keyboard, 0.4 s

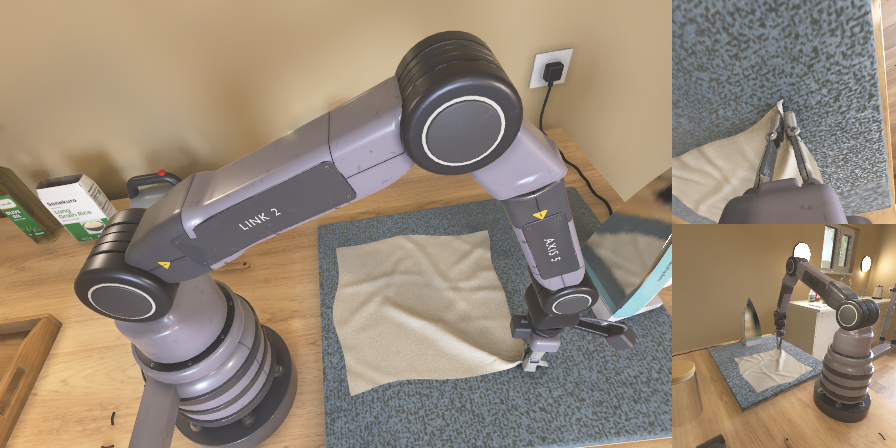R 201 609 270, 1 100 0, -13 0 -99, 2. Camera 651, -11 71 69, 99 15 0

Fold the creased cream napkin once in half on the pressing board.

> a1 r45 w27 q4 x2
